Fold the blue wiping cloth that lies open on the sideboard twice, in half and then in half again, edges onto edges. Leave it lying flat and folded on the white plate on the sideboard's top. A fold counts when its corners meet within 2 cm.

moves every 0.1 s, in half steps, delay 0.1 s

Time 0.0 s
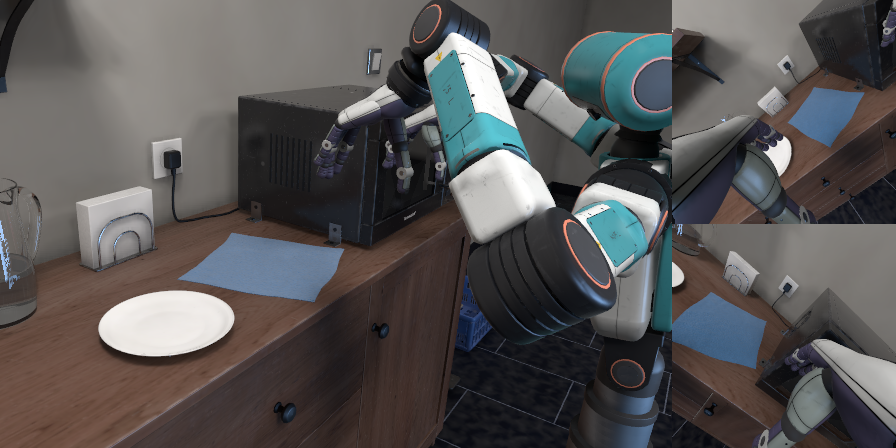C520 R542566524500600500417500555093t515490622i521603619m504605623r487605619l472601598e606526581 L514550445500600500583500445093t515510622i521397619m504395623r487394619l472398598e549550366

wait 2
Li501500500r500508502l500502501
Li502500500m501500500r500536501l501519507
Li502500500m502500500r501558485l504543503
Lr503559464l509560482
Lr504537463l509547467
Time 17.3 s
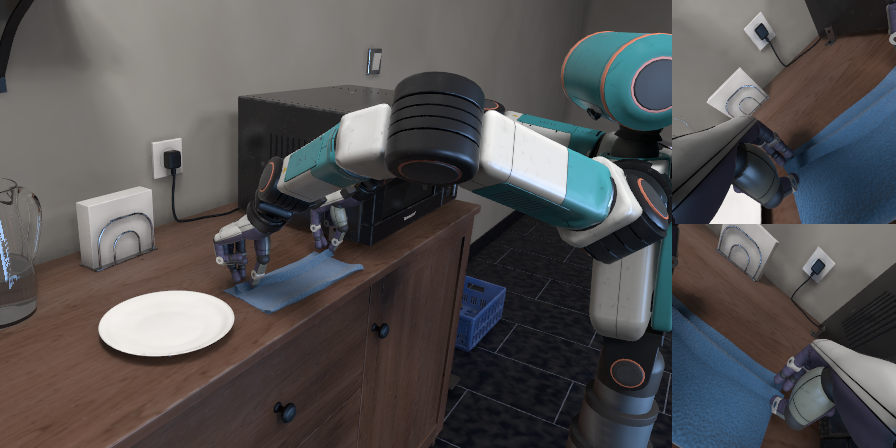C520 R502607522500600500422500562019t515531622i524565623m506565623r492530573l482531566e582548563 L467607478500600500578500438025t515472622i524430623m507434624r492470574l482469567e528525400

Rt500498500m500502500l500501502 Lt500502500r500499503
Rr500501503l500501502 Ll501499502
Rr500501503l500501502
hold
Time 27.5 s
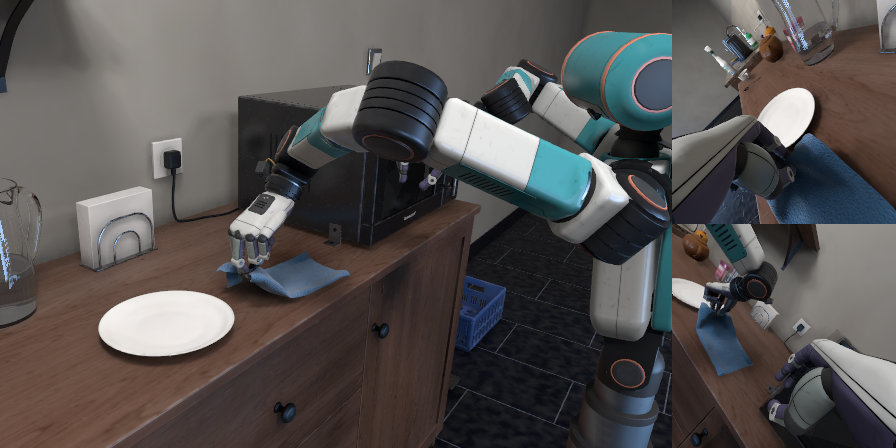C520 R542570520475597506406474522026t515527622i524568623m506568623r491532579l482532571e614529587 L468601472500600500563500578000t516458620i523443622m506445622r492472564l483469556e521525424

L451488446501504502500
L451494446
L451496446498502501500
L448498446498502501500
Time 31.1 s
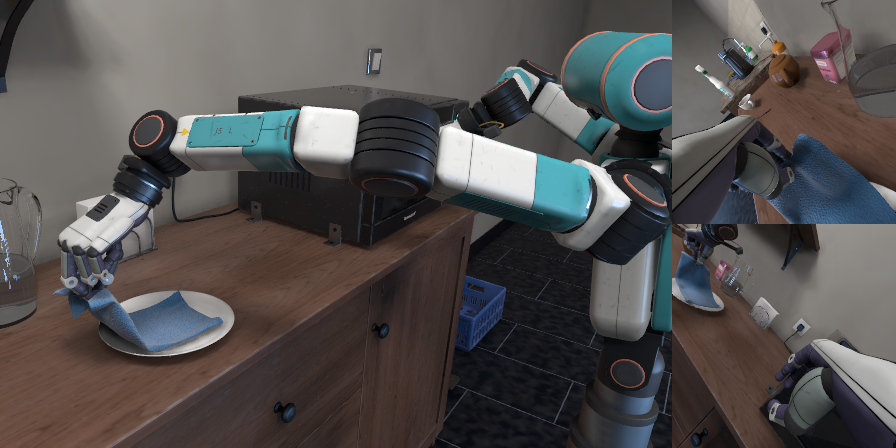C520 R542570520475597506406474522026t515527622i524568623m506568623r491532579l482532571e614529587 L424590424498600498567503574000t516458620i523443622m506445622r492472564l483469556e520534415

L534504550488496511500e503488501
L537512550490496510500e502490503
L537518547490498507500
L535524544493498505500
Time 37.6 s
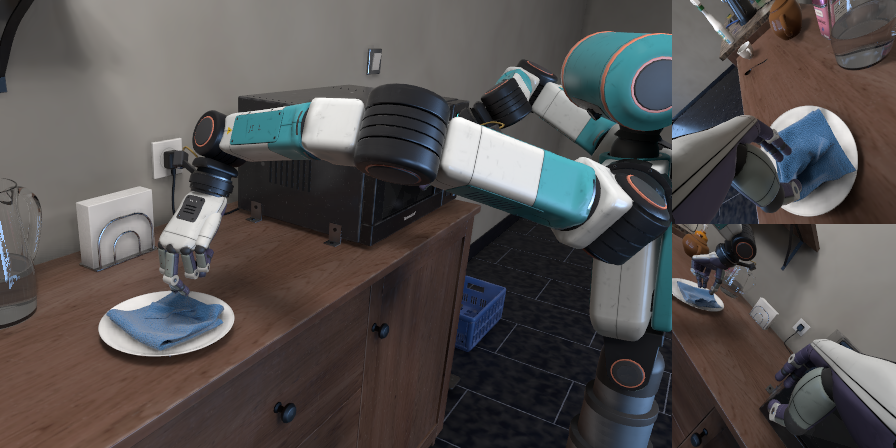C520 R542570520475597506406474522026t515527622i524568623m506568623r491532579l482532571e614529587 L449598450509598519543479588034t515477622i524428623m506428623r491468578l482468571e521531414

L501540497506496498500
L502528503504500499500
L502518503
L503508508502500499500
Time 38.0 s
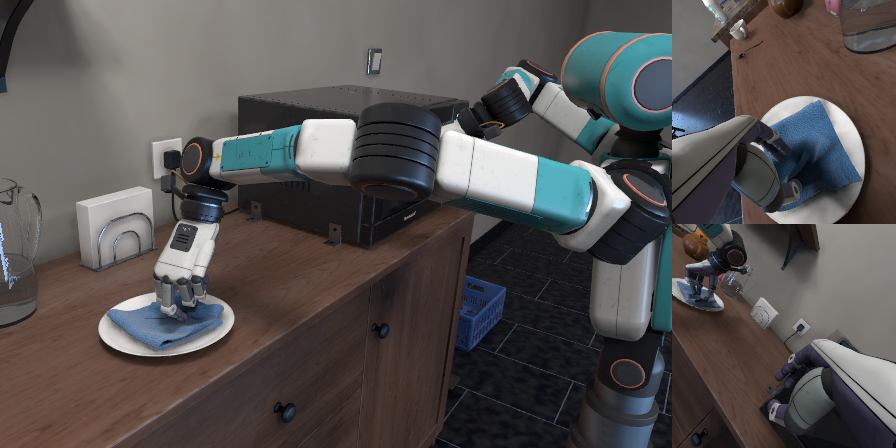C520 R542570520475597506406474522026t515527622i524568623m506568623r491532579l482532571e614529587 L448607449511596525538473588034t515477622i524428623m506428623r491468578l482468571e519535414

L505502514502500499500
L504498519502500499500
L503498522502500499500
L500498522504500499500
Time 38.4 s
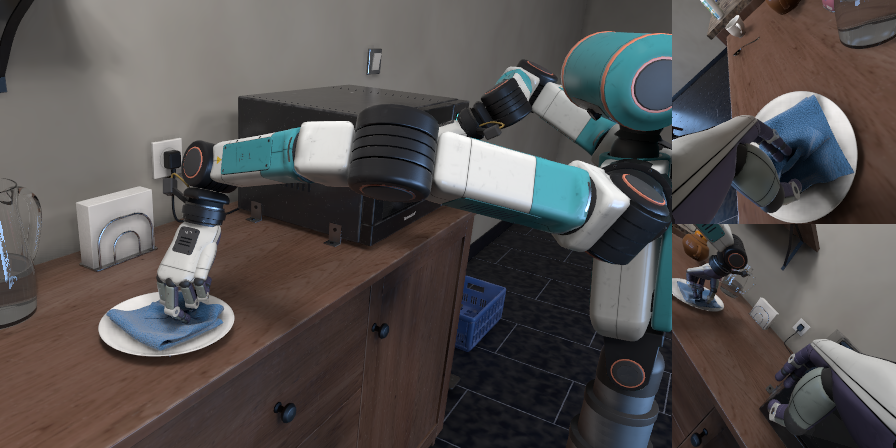C520 R542570520475597506406474522026t515527622i524568623m506568623r491532579l482532571e614529587 L449608452512596526538472588034t515477622i524428623m506428623r491468578l482468571e519535415

L499498520
L495498521502500499500
L490498521502500499500
L488500518504500499500
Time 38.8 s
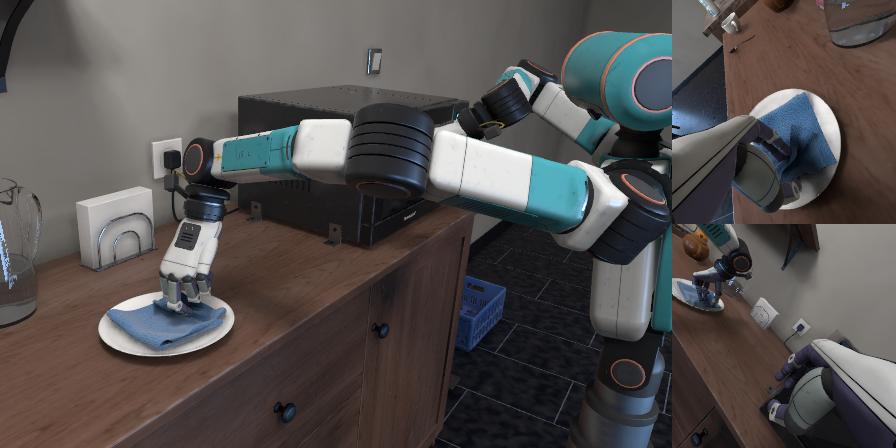C520 R542570520475597506406474522026t515527622i524568623m506568623r491532579l482532571e614529587 L448608457512595528538470587034t515477622i524428623m506428623r491468578l482468571e518536419

L486498515
L486498515
L487500516
L487498516
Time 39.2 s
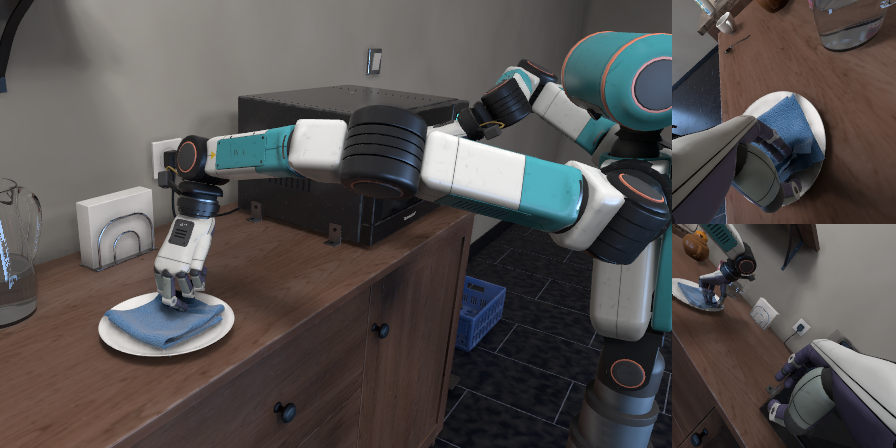C520 R542570520475597506406474522026t515527622i524568623m506568623r491532579l482532571e614529587 L445608460513595530538468587034t515477622i524428623m506428623r491468578l482468571e517537424

L488498511
L495498506
hold
hold
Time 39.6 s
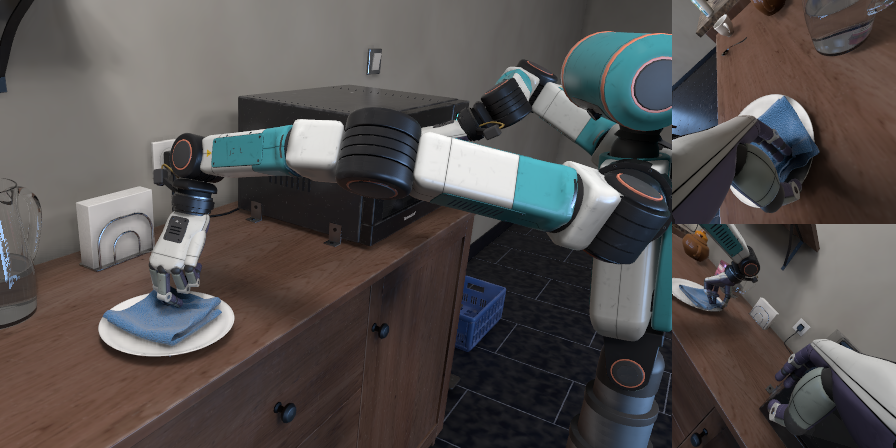C520 R542570520475597506406474522026t515527622i524568623m506568623r491532579l482532571e614529587 L443608463513595530538468587034t515477622i524428623m506428623r491468578l482468571e516539428

hold
L500500500
hold
L500496500
L501484497
L504470495
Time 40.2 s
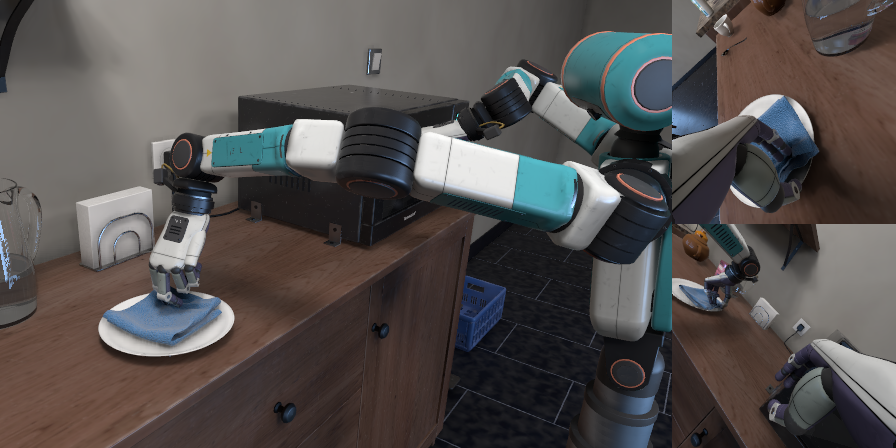C520 R542570520475597506406474522026t515527622i524568623m506568623r491532579l482532571e614529587 L443607463512595530538468587034t515477622i524428623m506428623r491468578l482468571e516539428

L510462486496504501500
L514462478491508504500
L519470470487512509500
L522478468484516508500e515482451
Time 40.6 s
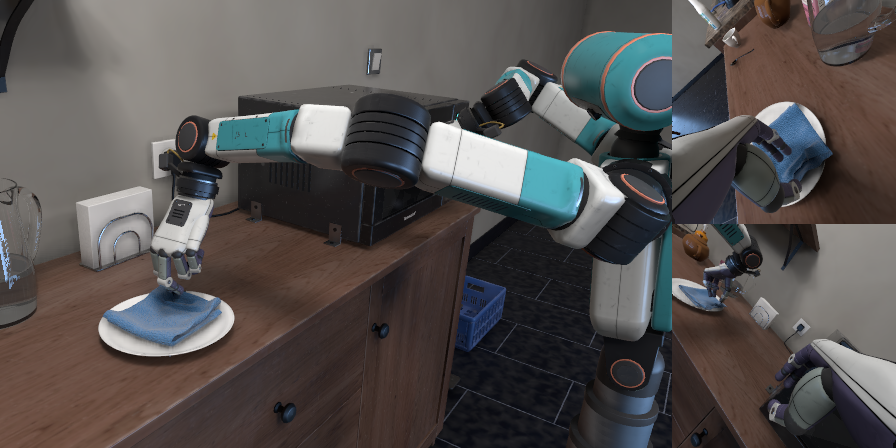C520 R542570520475597506406474522026t515527622i524568623m506568623r491532579l482532571e614529587 L445600459511596525542473587034t515477622i524428623m506428623r491468578l482468571e518534424

L522482465484516508500e515484454
L524484467484514508500
L523484470484514508500
L518486473486512507500
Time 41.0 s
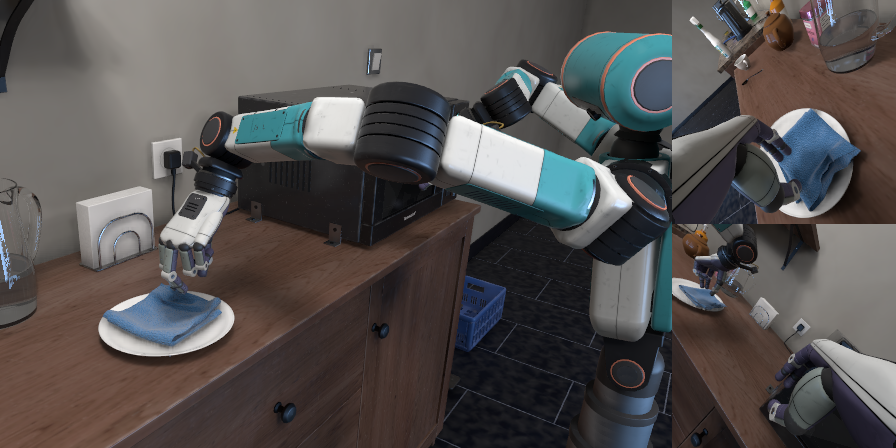C520 R542570520475597506406474522026t515527622i524568623m506568623r491532579l482532571e614529587 L450596451506599511554487583034t515477622i524428623m506428623r491468578l482468571e521529414

L514490478491510504500
L510492486495506503500
L504496492497502502500
hold
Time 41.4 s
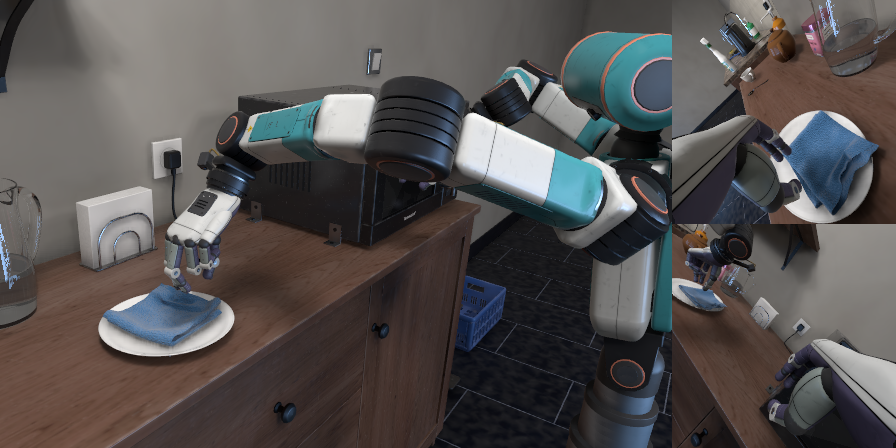C520 R542570520475597506406474522026t515527622i524568623m506568623r491532579l482532571e614529587 L452594447503600505559494580034t515477622i524428623m506428623r491468578l482468571e524527408

hold
L502508499502502503500t500502500i500498500m500498500
L505516497503504508500t500505500i500495500m500495500
L505522494504506509500t500508500i500492500m500492500
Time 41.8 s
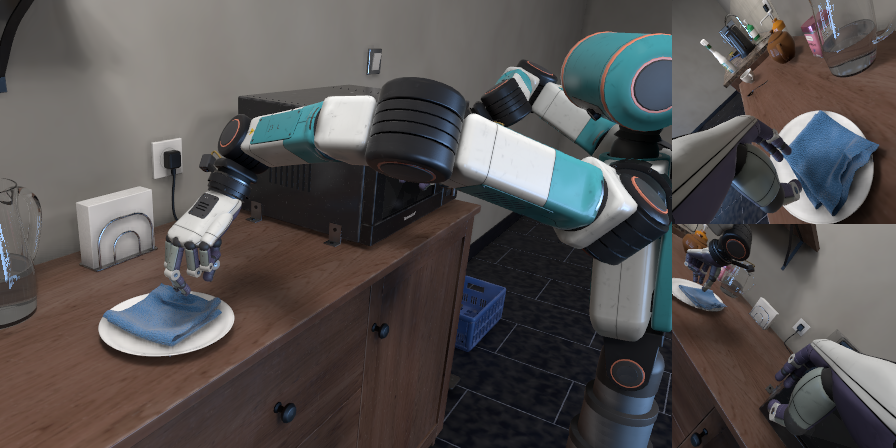C520 R542570520475597506406474522026t515527622i524568623m506568623r491532579l482532571e614529587 L452596447501600505560495580036t515478622i524427623m506427623r491468578l482468571e524527408

L504524495505506511500t500510500i500490500m500490500
L504524495505506511500t500509500i500492500m500492500
L505524497507508510500
L505524497507508510500
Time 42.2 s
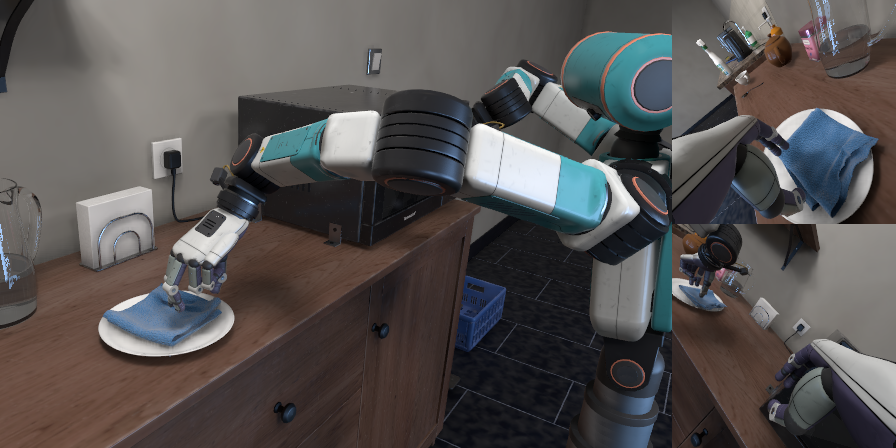C520 R542570520475597506406474522026t515527622i524568623m506568623r491532579l482532571e614529587 L453602446493599510565497576059t515489622i524416623m506416623r491468578l482468571e526530401

L505524494505506511500
L504518495504504509500
L503510498503504505500
L503504501
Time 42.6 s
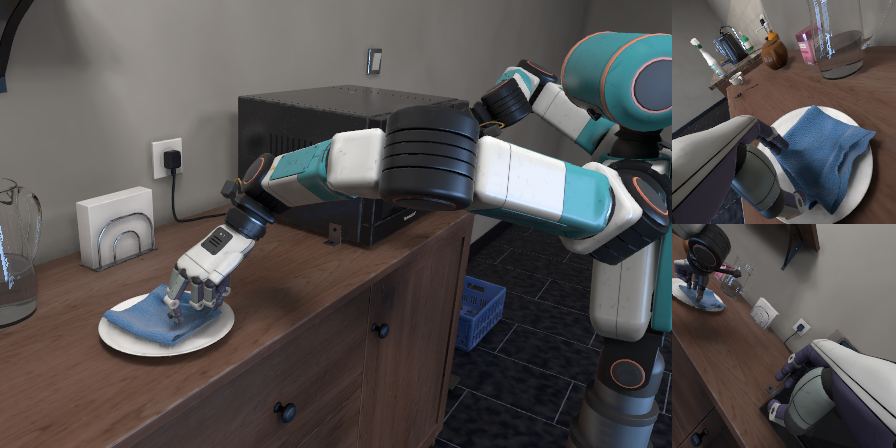C520 R542570520475597506406474522026t515527622i524568623m506568623r491532579l482532571e614529587 L453606445487598513568499573060t515490622i524415623m506415623r491468578l482468571e527533397

hold
hold
hold
L500506500
L500512500
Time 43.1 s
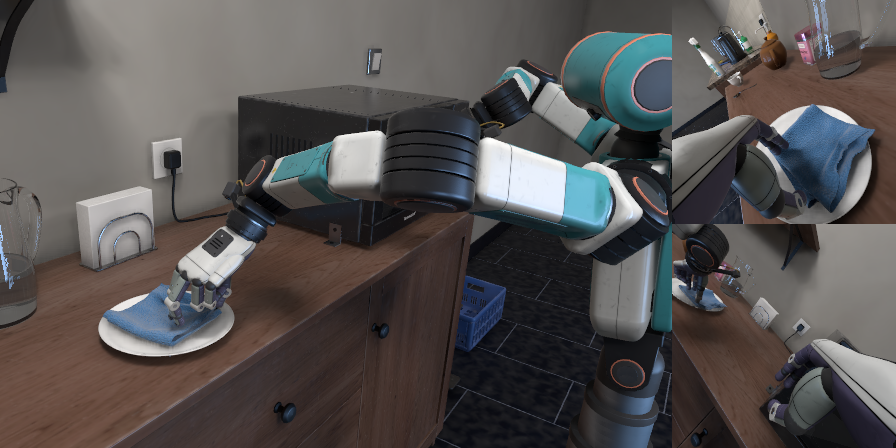C520 R542570520475597506406474522026t515527622i524568623m506568623r491532579l482532571e614529587 L453606445487598513568499573060t515490622i524415623m506415623r491468578l482468571e527533396

L502514499
L502512499501498502500
L502512499
L500510500
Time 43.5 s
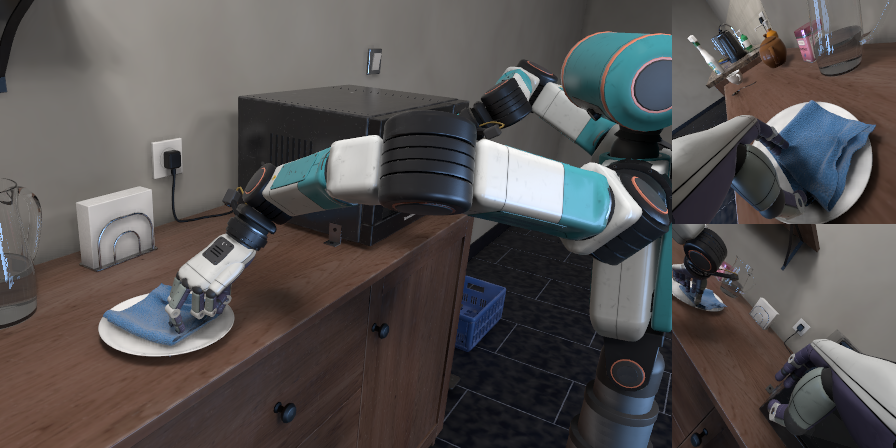C520 R542570520475597506406474522026t515527622i524568623m506568623r491532579l482532571e614529587 L453609445486598514568499574060t515490622i524415623m506415623r491468578l482468571e526534397

hold
hold
L501502497500496500500i500499500m500499500
L500502493499492498500t500505499i500496500m500496500
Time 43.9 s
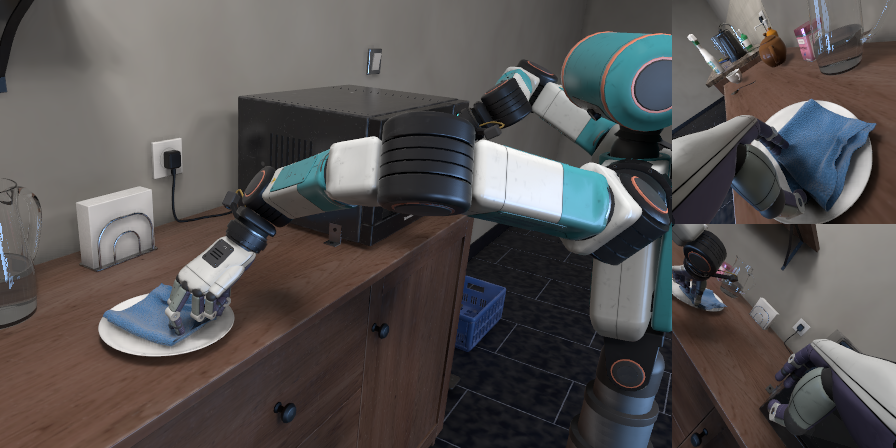C520 R542570520475597506406474522026t515527622i524568623m506568623r491532579l482532571e614529587 L453610445486598514567499574059t515489622i524415623m506415623r491468578l482468571e526534397

L500502493499490498500t500507499i500495500m500495500
L501502494500492500500t500507499
hold
L499500498500498500500t499504500
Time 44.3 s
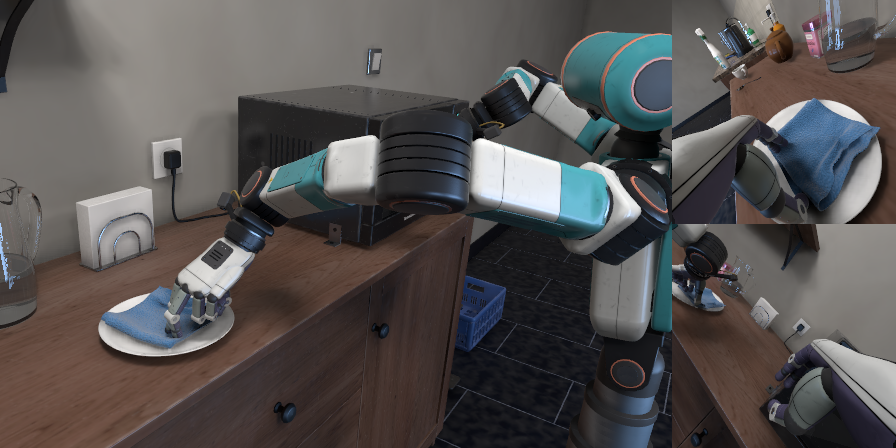C520 R542570520475597506406474522026t515527622i524568623m506568623r491532579l482532571e614529587 L453610444486598513563499578069t516495621i524410623m506411623r491468578l482468571e526534398

L500500500t499500501i500502500m500502500
Lt499494501i500504501m500505500r500501497l501500498
Lt500489501i500506501m500507500r500501496l502501496
L502502496t500491500i500505500m500506499r500501496
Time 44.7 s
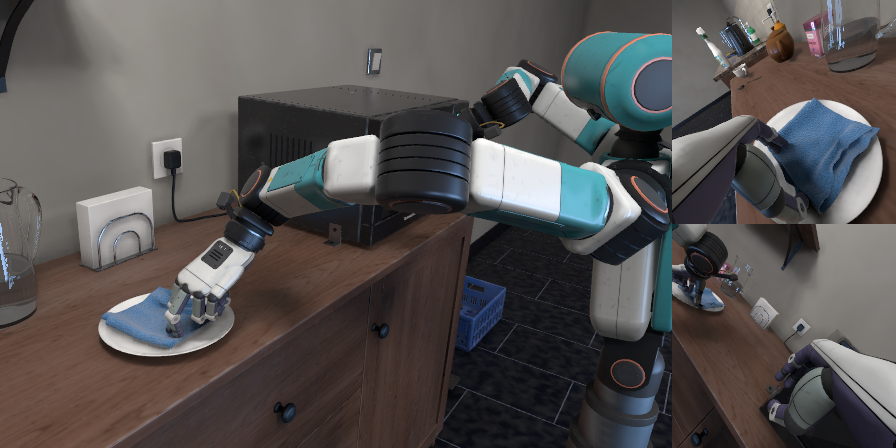C520 R542570520475597506406474522026t515527622i524568623m506568623r491532579l482532571e614529587 L453610444486598513562498578064t515492622i524413623m506414623r491469577l482468569e525534398

L505500494t500496500r500501496l502501496
L509498492502500499500t500501500m500501500r500501496l501501496
L510498490i500501500m500501500r500501496l501500497
L509498492i500502500m500502501r500500496l500499499
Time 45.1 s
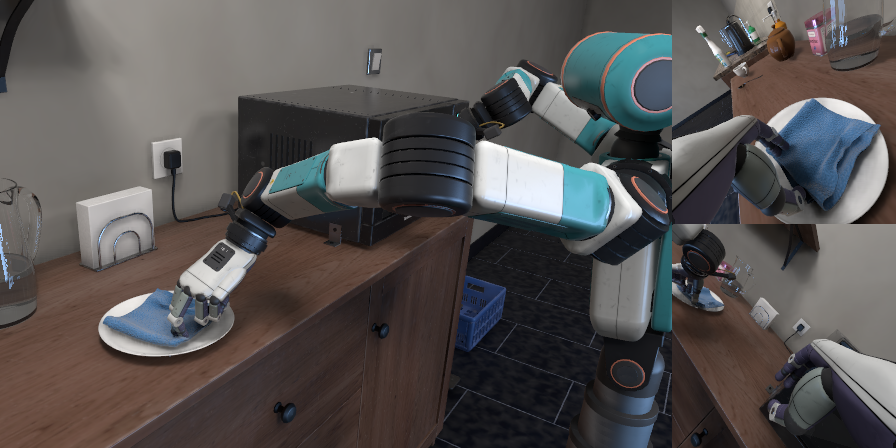C520 R542570520475597506406474522026t515527622i524568623m506568623r491532579l482532571e614529587 L454610443487598514562498578054t516486622i524417623m506418622r492470572l483470564e526534397

L507498493t499500500m500502500r500500499l500499501
L504498495i500502500m500502500r500500501l500499503
Lr500500502l500499504
Lr500499502l500499504
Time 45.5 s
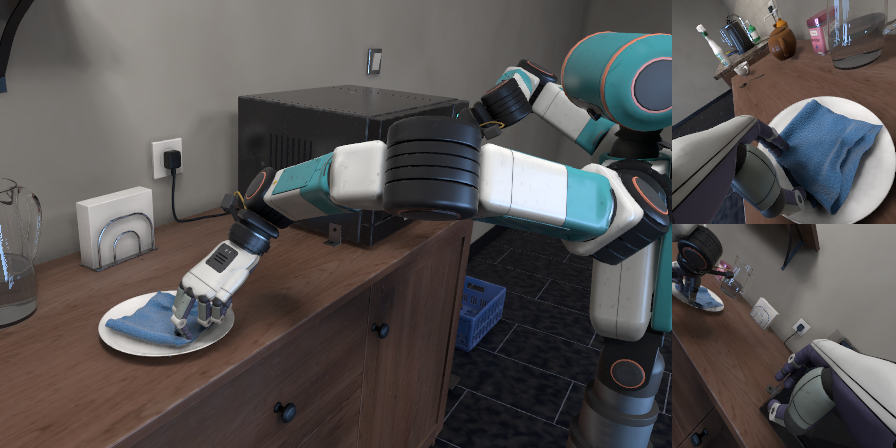C520 R542570520475597506406474522026t515527622i524568623m506568623r491532579l482532571e614529587 L455610441487598514562498578052t516487622i524420623m506421623r492470573l482469565e527535395

Li500501500m500501500r500499502
L502496499l500500503
L502486499r499500501
L501472502i500501500m500501500
L502456506i500498500m500497500r500499502l500499502
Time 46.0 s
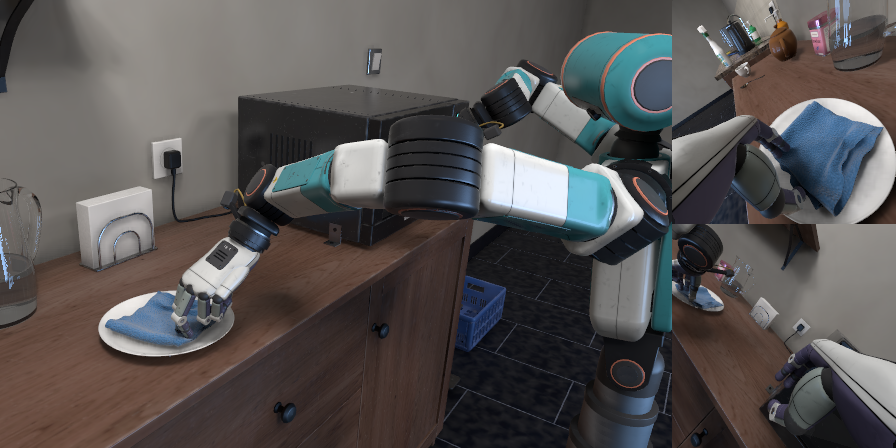C520 R542570520475597506406474522026t515527622i524568623m506568623r491532579l482532571e614529587 L456608441487598514562498578051t515486622i524421623m506422623r491469576l482469568e528534394

L504442509499502498500t500504500i500494500m500493500
L512434528494504495500t500507500i500491500m500490500l500499502
L518432548490508492500t500507500i500494500m500491500r500500501
L523434562489510491500i500495499e491464547
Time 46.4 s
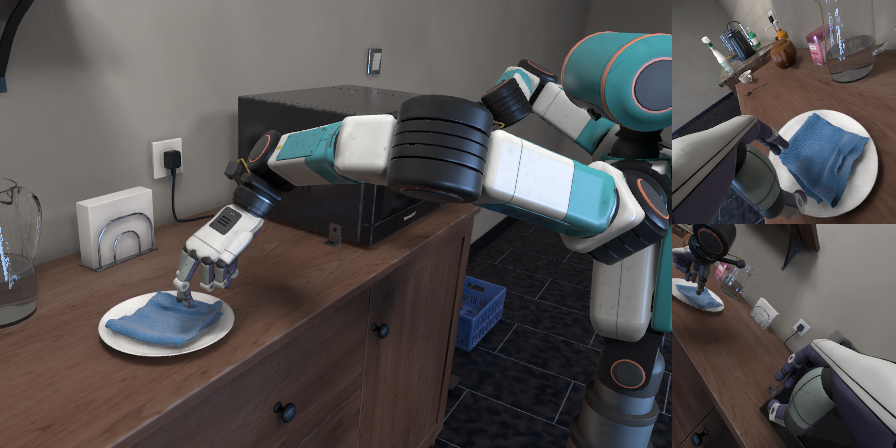C520 R542570520475597506406474522026t515527622i524568623m506568623r491532579l482532571e614529587 L457595446490599511564498577063t515491622i524413623m506414623r492468578l481468570e529529395

L524440564488510489500i500498500
L521450556489510491500t500501500
L518456548490508492500
L514466534493504493500
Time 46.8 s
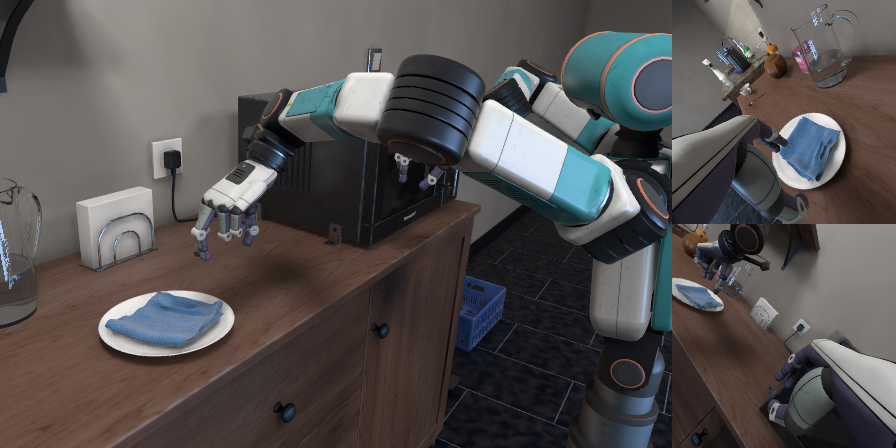C520 R542570520475597506406474522026t515527622i524568623m506568623r491532579l482532571e614529587 L462583459497600503570500572069t515494622i524410623m506410623r492468578l481468570e527521406

L510478525497504495500
L505490511
L502496503
hold
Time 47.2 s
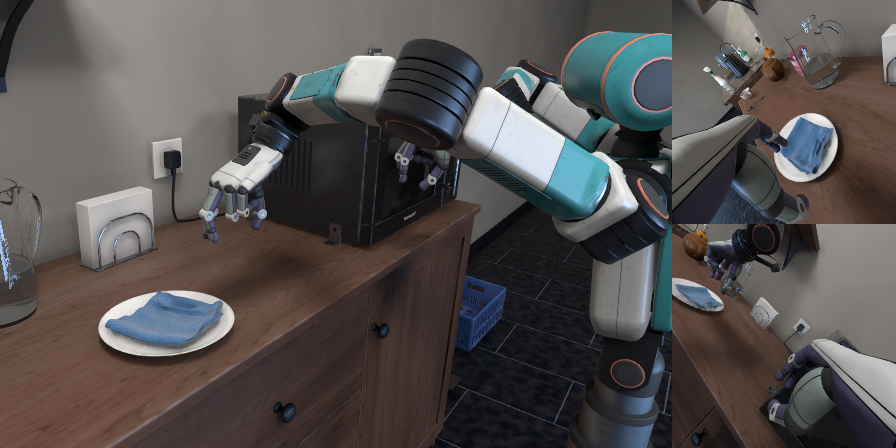C520 R542570520475597506406474522026t515527622i524568623m506568623r491532579l482532571e614529587 L464579463500600500571500570070t515495622i524410623m506410623r492468578l481468570e527518412

hold
L495512486501498502500t500497500m500502500
L491528472503496505500t500494500i500504500m500506500
L487538463507494507500t500491500i500507500m500509500
L485544457508494509500t500491500i500510500m500510500
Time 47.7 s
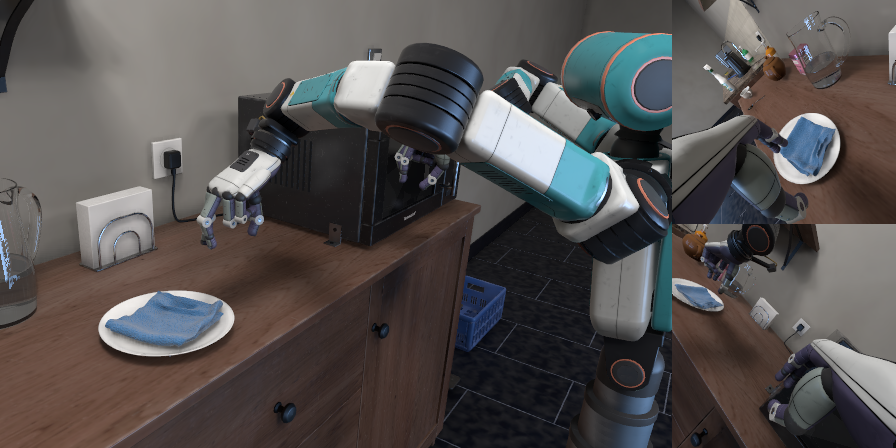C520 R542570520475597506406474522026t515527622i524568623m506568623r491532579l482532571e614529587 L463583459498600502570500572062t515491622i524413623m506414623r492468578l481468570e527521408

L483550451510492510500i500505500m500505500
L480556446511492509500t500498500i500501500m500501500
L481556447511492509500t500502500i500502500m500502500r500501499l501500499
L484552455508492509500t500505500i500502500m500501500l501500500
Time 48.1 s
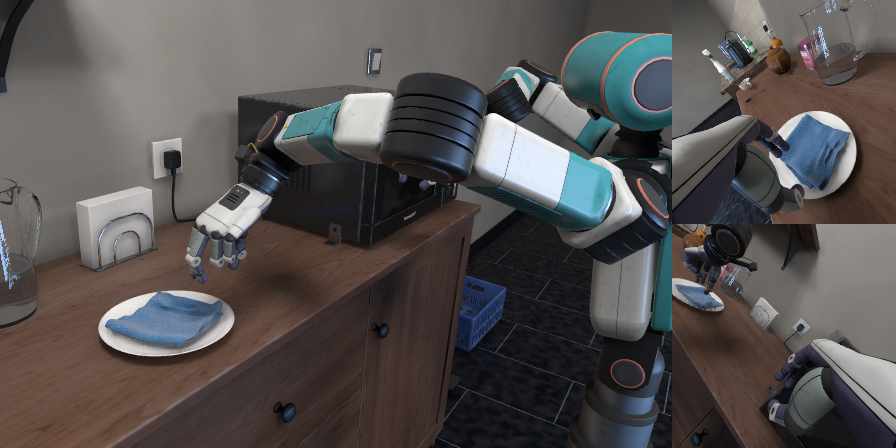C520 R542570520475597506406474522026t515527622i524568623m506568623r491532579l482532571e614529587 L459593450491599509566499575049t515483622i524420623m506420623r492468578l481468570e528526400

L490550471505496507500t500501500i500503500m500502500
L494548485501498504500i500501500m500501500
L497540495t500494499i500502500m500503500r500500499
L498532501t500499499i500501500m500500501r499500500
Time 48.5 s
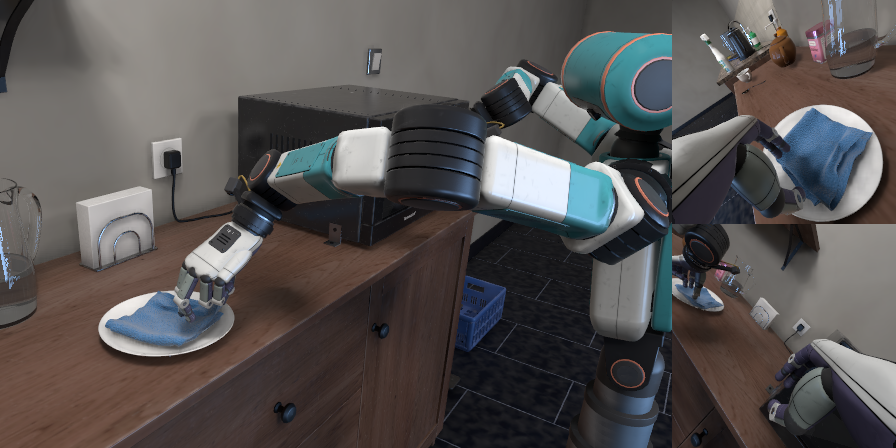C520 R542570520475597506406474522026t515527622i524568623m506568623r491532579l482532571e614529587 L456605443486598512563500577049t515486622i524422623m506422623r492469578l482468570e528532395

L500520500501500502500t500499500m500501500
L500512500t500496500i500503500m500502500r500500499l501500500
Lt500490499i500505500m500505499r501501496l501501497
L500502500t500489498i500506499m500506498l502501496
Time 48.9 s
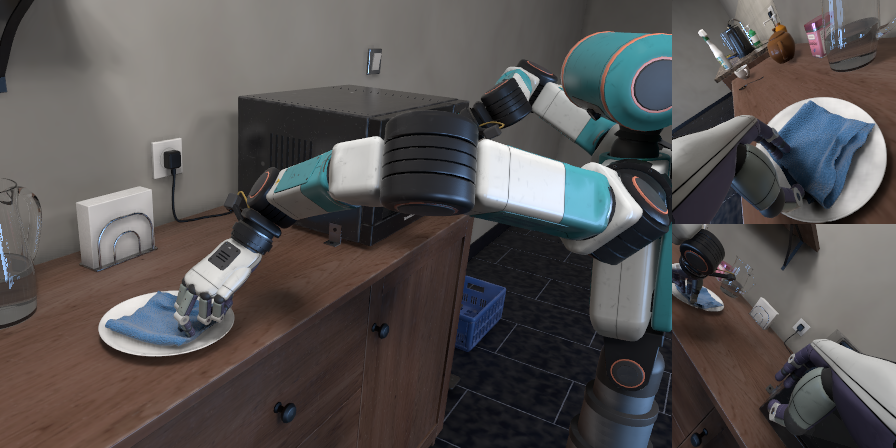C520 R542570520475597506406474522026t515527622i524568623m506568623r491532579l482532571e614529587 L456610443485598512563500578044t515483622i524424623m506424623r491469578l482468570e527534396

Lt500494499m500505499r500501496
Lt500499500i500502500r500501496l502501496
Lt500502501m500501501r500501496l501500497
Lt500502501m500500501
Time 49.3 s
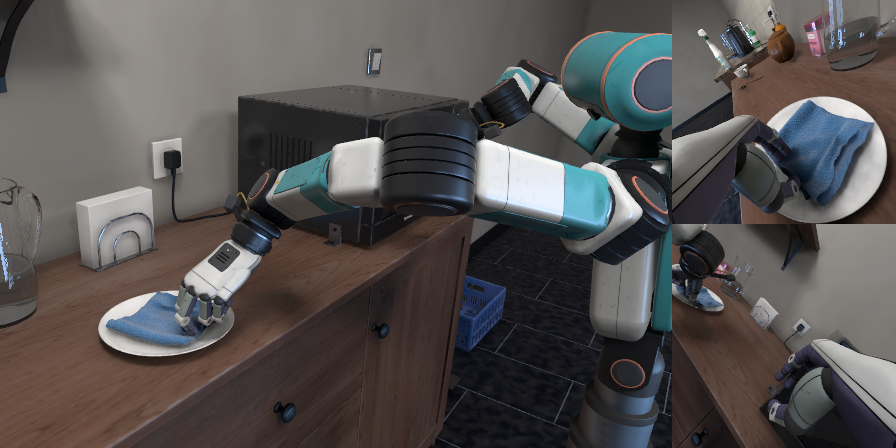C520 R542570520475597506406474522026t515527622i524568623m506568623r491532579l482532571e614529587 L455611443485598512563500578029t515474621i524429622m506430622r492470574l483469565e526534396

Lt500505501i500496501m500496501r499500500l500499502
Lt500509500i500491500m500491500r499499503l500499505
Lt500511500i500490500m500489500l499499505
Lt500510500m500491500r500499503l499499505
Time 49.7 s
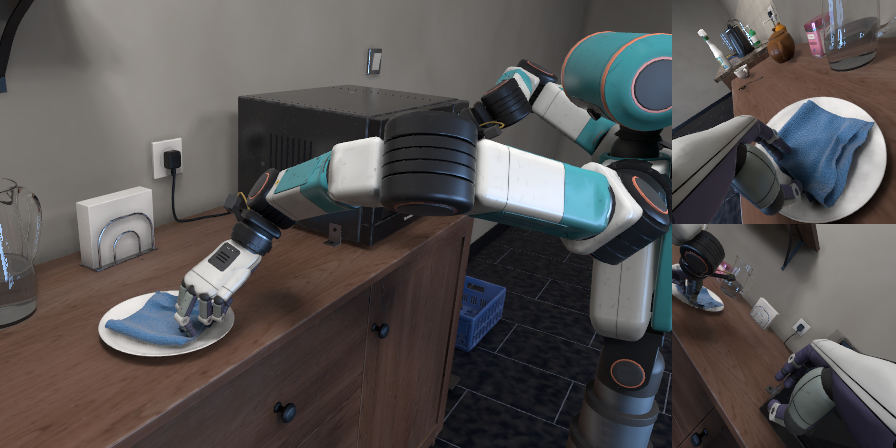C520 R542570520475597506406474522026t515527622i524568623m506568623r491532579l482532571e614529587 L455610443485598512563500578042t516480621i524423623m506424623r491470574l483469566e526534396

Lt499508501m500496500r500499503l500499502
Lt499507501l500499502
L502500499500496500500t499507501i500499500l500499502
L502502499500494500500t498507501
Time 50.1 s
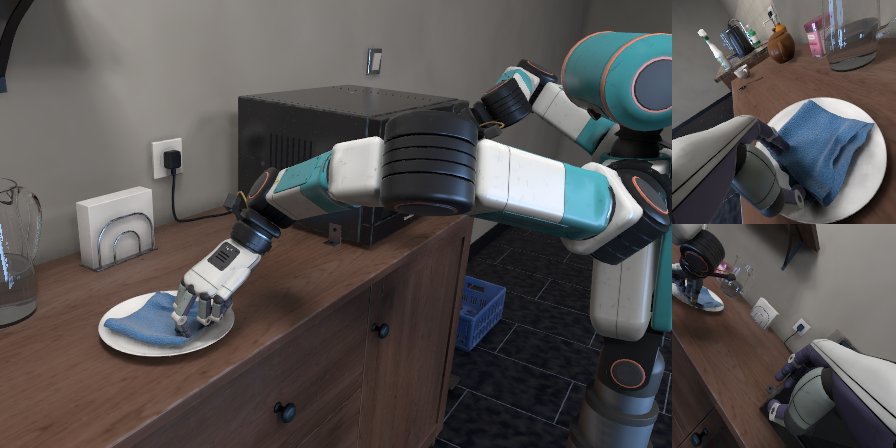C520 R542570520475597506406474522026t515527622i524568623m506568623r491532579l482532571e614529587 L455610443485598512563500578052t516485622i524419623m506418623r491469578l482468569e526534396

L502502499500492500500t498507500
L503502498501494497500t499499500i500502500m500502500r500500499l501500500
Lt500492499i500504500m500505499r500501496l501501497
L502502499500498500500t500488499i500506500m500506499l502501496
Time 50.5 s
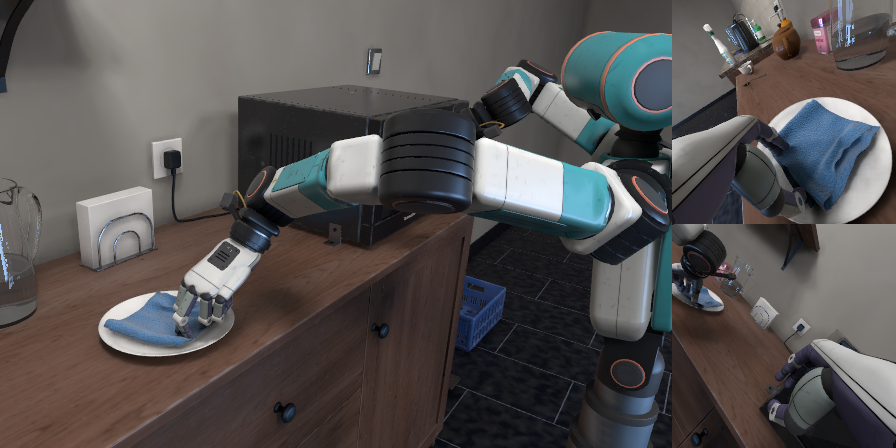C520 R542570520475597506406474522026t515527622i524568623m506568623r491532579l482532571e614529587 L455610443485598512559499581053t516487622i524419623m506419623r491469578l482468570e526534397

Lt500491499r500501496
Lt500497500r500501496l502500496
Lt500502501r500501496l501501496
Lt500502500i500501500m500501501r500501496
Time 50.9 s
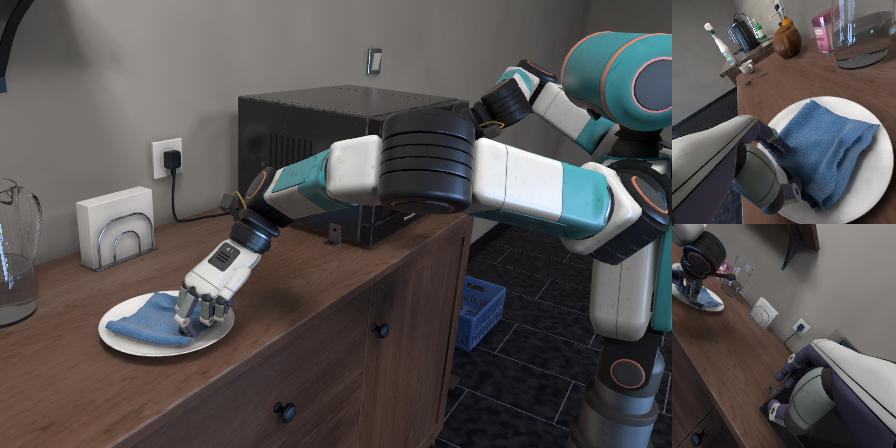C520 R542570520475597506406474522026t515527622i524568623m506568623r491532579l482532571e614529587 L456610443485598512558499581039t516477621i524424623m506424622r492470573l483469564e526534397

Lt500501500i500502500m500502501l501500499
L499498498t500504500i500498500m500498501r500500501l500499502
L499498496t499509500i500492500m500492500r500499503l500499505
L499496496t499511500i500490500m500490500r500500504
L501490497m500492500r500499503l500500502
